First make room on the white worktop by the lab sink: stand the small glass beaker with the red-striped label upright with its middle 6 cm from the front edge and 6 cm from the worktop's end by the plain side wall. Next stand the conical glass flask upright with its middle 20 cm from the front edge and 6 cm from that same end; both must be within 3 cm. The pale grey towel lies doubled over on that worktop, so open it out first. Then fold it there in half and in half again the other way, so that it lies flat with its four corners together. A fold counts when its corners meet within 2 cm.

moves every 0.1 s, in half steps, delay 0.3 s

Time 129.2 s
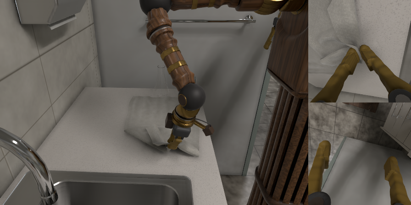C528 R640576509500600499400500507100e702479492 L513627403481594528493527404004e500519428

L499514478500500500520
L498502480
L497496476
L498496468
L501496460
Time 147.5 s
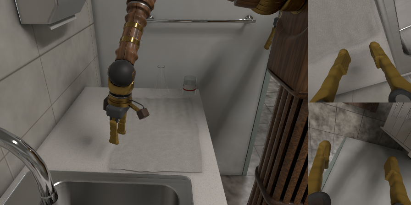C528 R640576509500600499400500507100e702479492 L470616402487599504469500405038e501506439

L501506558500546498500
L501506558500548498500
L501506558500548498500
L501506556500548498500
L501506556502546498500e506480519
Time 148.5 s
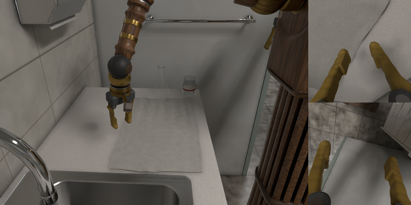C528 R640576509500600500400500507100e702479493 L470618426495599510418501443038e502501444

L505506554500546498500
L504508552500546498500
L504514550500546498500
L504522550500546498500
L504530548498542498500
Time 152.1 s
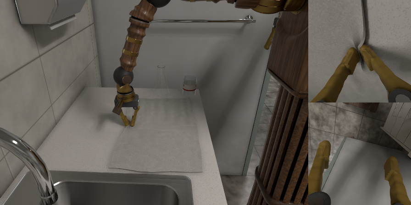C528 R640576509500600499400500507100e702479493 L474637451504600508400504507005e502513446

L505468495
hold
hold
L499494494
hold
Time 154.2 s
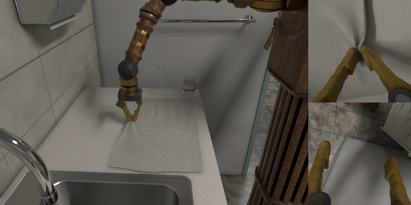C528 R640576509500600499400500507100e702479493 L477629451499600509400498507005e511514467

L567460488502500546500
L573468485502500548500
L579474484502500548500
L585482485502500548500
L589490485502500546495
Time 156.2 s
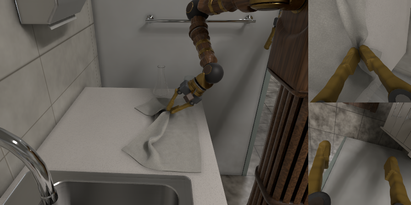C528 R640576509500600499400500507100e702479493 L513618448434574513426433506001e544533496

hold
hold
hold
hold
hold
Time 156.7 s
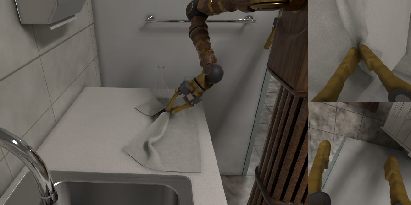C528 R640576509500600499400500507100e702479493 L513619448434574513426433506001e544533496

hold
L515506494
L532512494
L551522492
L564528492500500498500e540514515
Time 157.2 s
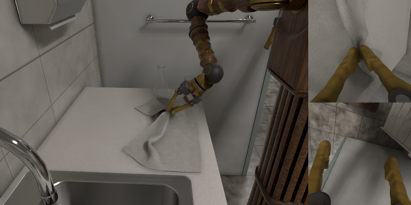C528 R640576509500600499400500507100e702479493 L513619448434574513426433506001e544533496

L571536489500500496500
L569540489499500492500
L563540490501500488500
L553538491500500484500
L546534494500500482500
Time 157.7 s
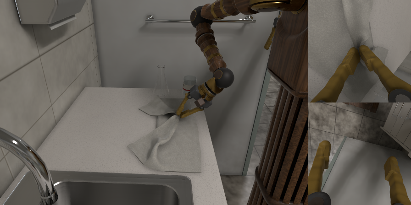C528 R640576509500600499400500507100e702479493 L524624447435575513425434506001e548540496

L537530493498500482500
L527520493
L519512494499500494521
L517502494
L520496496500500498522
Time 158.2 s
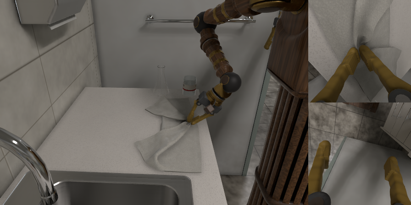C528 R640576509500600499400500507100e702479492 L535631446444582513418443506001e552545496

L522492495
L524488495
L517472494501500494500
L507454489501500488514
L487436479499500478500e449408514
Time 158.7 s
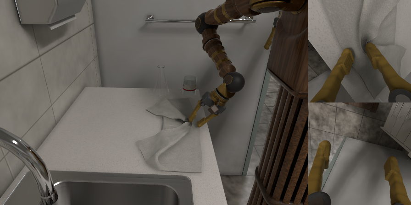C528 R640576509500600499400500507100e702479492 L539631446445583512417444506024e554545496

L481444476498500480500
L483464480498500486500
hold
hold
hold
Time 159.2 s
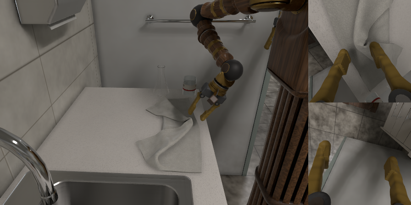C528 R640576509500600499400500507100e702479492 L538621444454588512412453506038e548538497

hold
hold
L487498492500506496500
L472494487499512490500
L450488484498522482500
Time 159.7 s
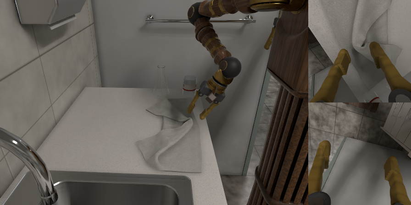C528 R640576509500600499400500507100e702479493 L538620444456589512411455507038e545536496

L433486478497530476500
L422484473495536472500
L419486468492538471500
L419488466491540473500
L421492461489542477500
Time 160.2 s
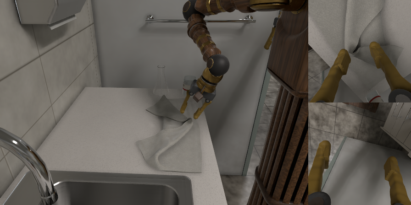C528 R640576509500600499400500507100e702479493 L530618442467593515408464518038e540533494

L420498459488544481500
L422502457486546484500
L422506457486546484500
L422508457486546484500
L422512457486544484500
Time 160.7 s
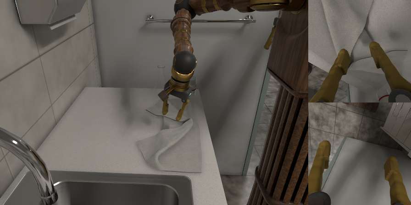C528 R640576509500600499400500507100e702479493 L513617435487598515413482547038e531529488

L424518459486544486500
L429528462488542487500
L435538466489540489500
L448544472491536493500
L459546479493530495500
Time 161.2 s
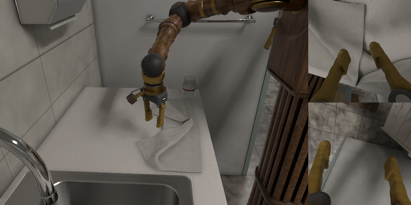C528 R640576509500600499400500507100e702479493 L497619427502600507432496573038e525535482

L474534485496520499500
hold
hold
hold
L502502498
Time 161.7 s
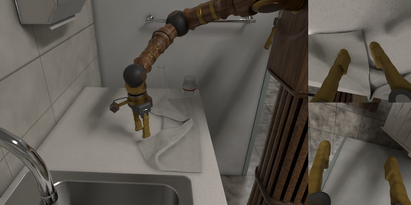C528 R640576509500600499400500507100e702479493 L488627423508600501449503586038e522542474

hold
hold
hold
L502502498
hold
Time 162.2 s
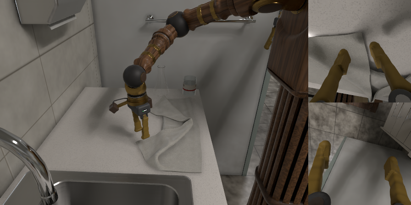C528 R640576509500600499400500507100e702479493 L488627423507600501450503586038e522542474

hold
L501514492
L499526488
L498536486
L496538486
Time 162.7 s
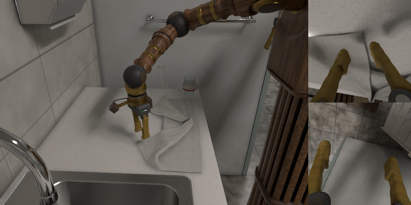C528 R640576509500600499400500507100e702479493 L488627423507600501450503586038e522542474

L499538490
L501534494
L503524492
L504514487500500500487
L508506485
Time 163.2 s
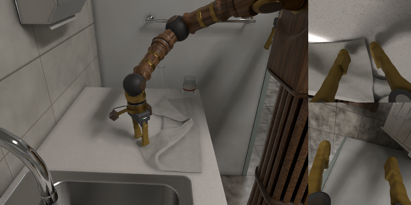C528 R640576509500600499400500507100e702479493 L487633421508600501450503586038e522546471

L508506483500500498476
L508506483
L506504485500500500493
L506504487500500500494
L505506489
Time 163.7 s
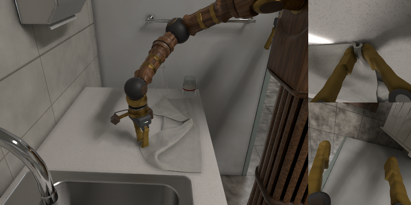C528 R640576509500600499400500507100e702479493 L488636419508600500450504586013e521547470

hold
L503502492
L507482491
L511462489
L509462489
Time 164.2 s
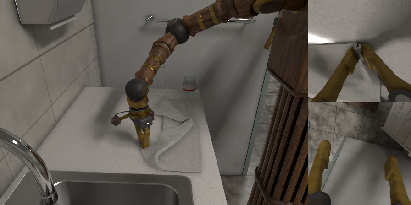C528 R640576509500600499400500507100e702479493 L489636418508600500450504587007e521548469

hold
hold
hold
hold
L502500498
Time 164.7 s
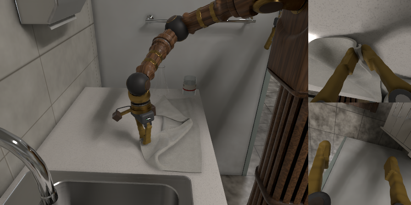C528 R640576509500600499400500507100e702479493 L491631417508600500450504586007e521545470

hold
L503492494502496500500
L506476487506488501500
L515454478508478503500
L527438471513470504500
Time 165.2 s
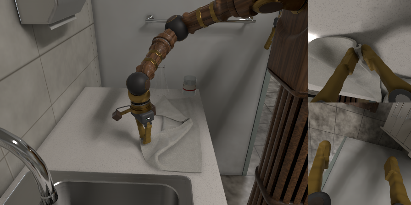C528 R640576509500600499400500507100e702479493 L491631417508600500450504586007e521545470

L538432463513464506500
L549438456513460508500
L556446449511458509500
L564458446511456509500
L566470445509456507500
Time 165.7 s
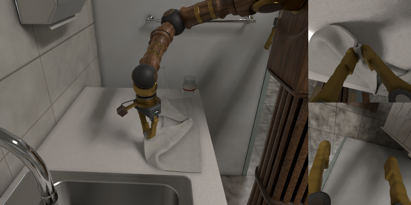C528 R640576509500600499400500507100e702479493 L495620412503600508435496576007e517540469

L566486445507456507500
L564502446505456505500
L562518448502456504500
L562530446502456502500
L562542448500456502500
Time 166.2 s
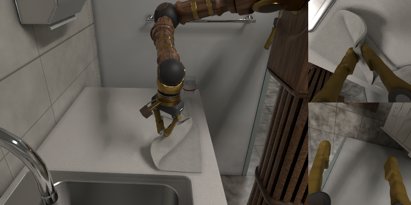C528 R640576509500600499400500507100e702479493 L508613402493599514416486553007e511534461

L562552446500456500500e484498452
L557558453500458500500e498524464
L547558458500464498490e506538483
L540556465498470498500e512546502
L529546474498480498500e511534509
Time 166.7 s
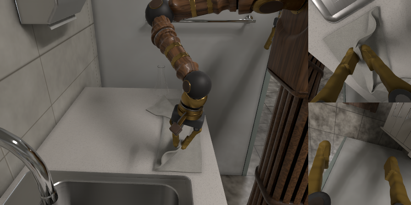C528 R640576509500600499400500507100e702479493 L519619394485598513405482524006e504529444

L516528482
hold
hold
hold
hold
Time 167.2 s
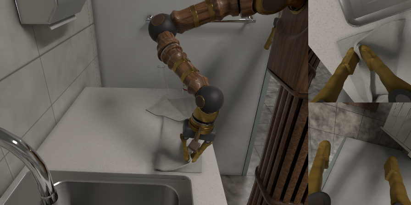C528 R640576509500600499400500507100e702479493 L525627389484598510402483508004e506540439

hold
hold
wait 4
L505514491499500494500
L513526490499500488500
L517534490498500484500
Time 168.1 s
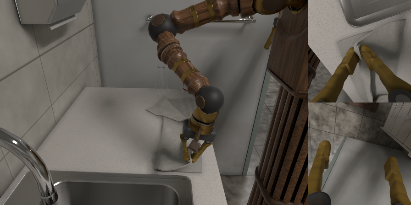C528 R640576509500600499400500507100e702479492 L525627389484598510402483508004e506540439

L519536490498500484500
L515526490
L513516492501500494520
L515508494
L521504493
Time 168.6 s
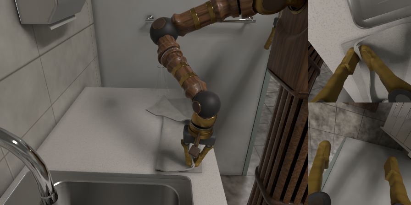C528 R640576509500600499400500507100e702479492 L527632388492599509401491507004e507543440

L531502492
L541500491
L549500490
L549494490e503500512
L535476492
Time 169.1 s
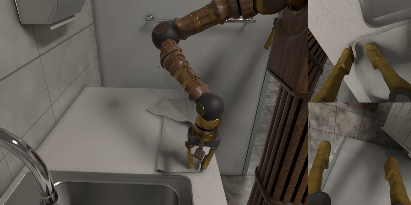C528 R640576509500600499400500507100e702479492 L532633388494599509400493507024e509546440

L516458496500500500514
L495446509500498500500
L482442518500496498500e459390523
L479444525500492496500e469398544
L465456541501486494500e488412578
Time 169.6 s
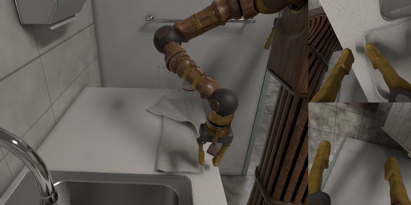C528 R640576509500600499400500507100e702479493 L539628388494599509401493507029e510549439

L441466562501482494500e518436627
L420474583503478496500e547460666
L407480598503478496500
L407484612504476498500
L412490618502472498500
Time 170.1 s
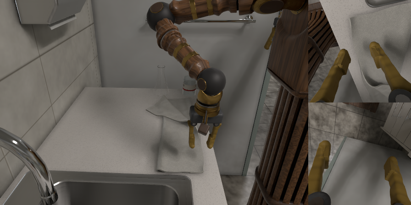C528 R640576509500600500400500507100e702479493 L532618396498600508400498499038e505532446

L422494622502468500500
L431500627502466500500
L442504630502466500500
L448506631502466500500
L452508633500466498500
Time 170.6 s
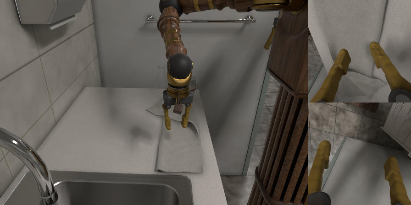C528 R640576509500600500400500507100e702479492 L516615419500600508402501480038e516526473

L456508632500466498500
L456508632500466498500
L456508630502466498500
L457512626502466498500
L462518618500468500500
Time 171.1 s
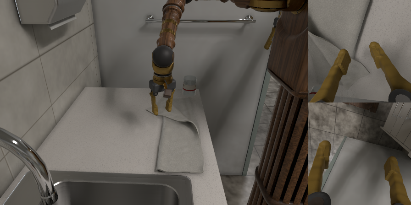C528 R640576509500600500400500507100e702479492 L505617446499600508410503457038e527514488

L469528607500474500500e546502533
L477536594500480500500
L483540577500484500500
L487538560502488500500
L493528539502492500500
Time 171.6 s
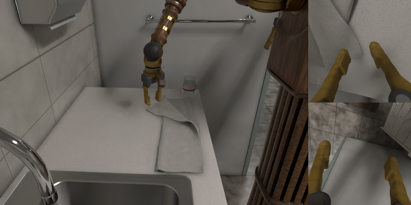C528 R640576509500600500400500507100e702479492 L497620471499600507421503439038e534507493

L496516519
hold
hold
hold
hold
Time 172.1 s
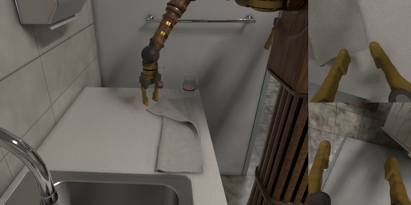C528 R640576509500600499400500507100e702479493 L495627482498600508426504433038e536512495

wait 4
L503510492
L503522490
L504534487
L502538488
L503536490
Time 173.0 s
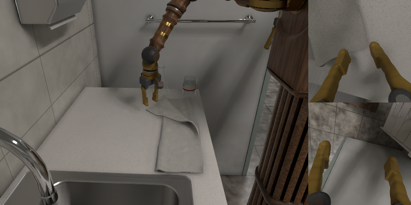C528 R640576509500600499400500507100e702479493 L495627482498600508425504433038e536512495

L503532492
L506522497
L510512501500500500488
L513504504
L515502506500500500476
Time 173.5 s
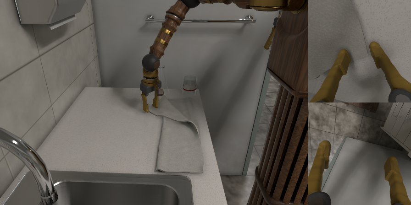C528 R640576509500600499400500507100e702479493 L495635480498600508426504433038e535519494

L513502506
L513502504500500500492
L510502503500500500493
L508502501
hold
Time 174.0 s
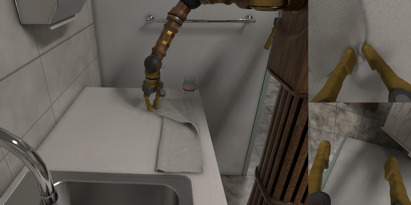C528 R640576509500600499400500507100e702479493 L497636482498600508426504433010e536519494

L506498499
L508478499500500500490
L510458501
L510458501
hold
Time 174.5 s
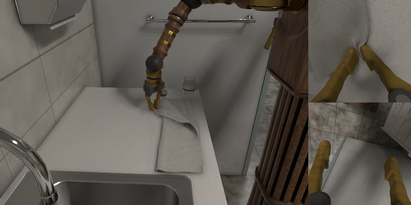C528 R640576509500600500400500507100e702479493 L498636483498600507426503433006e537519495

hold
hold
hold
hold
L508478501498508502500
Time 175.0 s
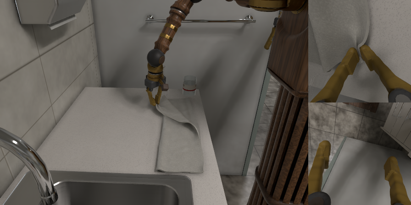C528 R640576509500600499400500507100e702479493 L500631484498600507426503433004e539514496

L515456506497518506500
L532434516496530513500
L549424524494538515500
L566428530492542517500
L579440533490544517500
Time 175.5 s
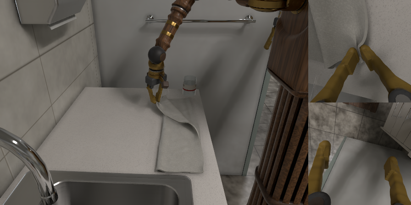C528 R640576509500600499400500507100e702479493 L501627485496600507422501437004e541512498

L585464534492546515500
L585488534494548513500
L583512534497550508500
L579532533497550506500e606542513
L572546529499548504500e592556507
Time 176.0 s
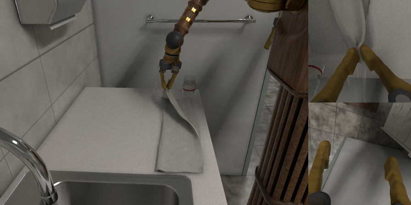C528 R640576509500600499400500507100e702479493 L514614493485599504408488464004e562501505

L566556526500544502500e581562504
L555558521500538500500
L542552513500530500500
L525538507500520500500
hold
